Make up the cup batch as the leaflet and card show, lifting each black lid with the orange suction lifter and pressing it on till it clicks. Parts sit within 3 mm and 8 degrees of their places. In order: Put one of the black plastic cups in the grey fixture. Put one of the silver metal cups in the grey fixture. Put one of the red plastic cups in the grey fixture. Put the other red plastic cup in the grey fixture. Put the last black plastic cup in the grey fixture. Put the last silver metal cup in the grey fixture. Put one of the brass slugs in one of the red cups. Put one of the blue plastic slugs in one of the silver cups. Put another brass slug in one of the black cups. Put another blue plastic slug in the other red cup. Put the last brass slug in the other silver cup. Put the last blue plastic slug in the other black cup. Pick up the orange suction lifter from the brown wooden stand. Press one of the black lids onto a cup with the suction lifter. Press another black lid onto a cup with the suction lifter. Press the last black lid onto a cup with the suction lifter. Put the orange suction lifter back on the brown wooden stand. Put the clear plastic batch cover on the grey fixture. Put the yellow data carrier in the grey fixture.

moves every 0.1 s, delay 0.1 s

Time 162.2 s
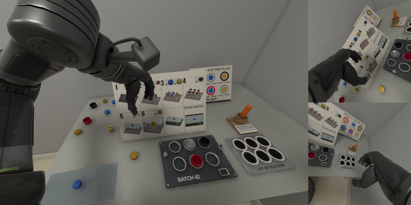C540 R588538260500600500530500595060t515510624i521585626m504585625r488585622l473583611e630536198 L482549312501600500455500411060t515491624i524416626m506416626r490460566l479461559e397532305

L445500522500495501500
L445499522500495500500
L445499522500495500500e465517463
L446499522500495501500
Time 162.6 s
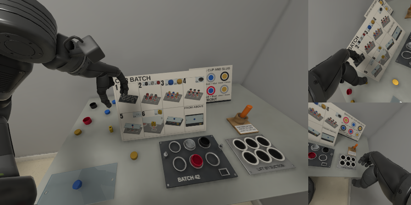C540 R588538260500600500530500595060t515510624i521585626m504585625r488585622l473583611e630536198 L460549322501600500461500408060t515491624i524416626m506416626r490460566l479461559e381541292

L445499522500494501500
L445499522500494500500
L446499522501495500500
L446499522501495500500
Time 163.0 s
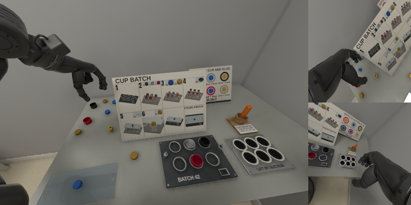C540 R588538260500600500530500595060t515510624i521585626m504585625r488585622l473583611e631536198 L438549331500600499468500405060t515491624i524416626m506416626r490460566l479461559e372547279

L446500522500495501500
L446500522500495501500
L447504522501495501500
L449511521501495500500
